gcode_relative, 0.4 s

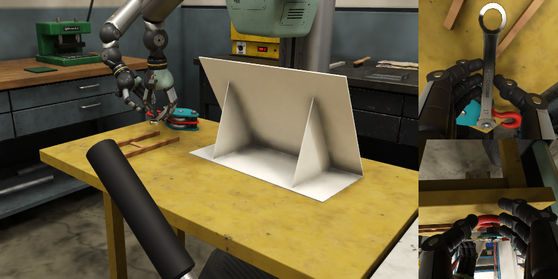R 407 -245 901, -30 61 -73, -90 -44 0, 28, tips 0 -23 144, 23 22 146, 0 22 146, -23 22 146. L 418 -44 925, -4 -1 -100, 79 -61 -3, 13, tips 0 16 145, 23 -15 146, 0 -15 146, -23 -15 147. Base. Camera 864 1139 1263, -44 -84 -32, -89 46 0

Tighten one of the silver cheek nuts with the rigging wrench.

T1 G91 G1 X0.0 Y0.0 Z0.0 A0.0 B0.0 C0.0 S28.3
T2 G91 G1 X5.7 Y-3.4 Z0.3 A-0.2 B0.0 C-3.4 S0.3
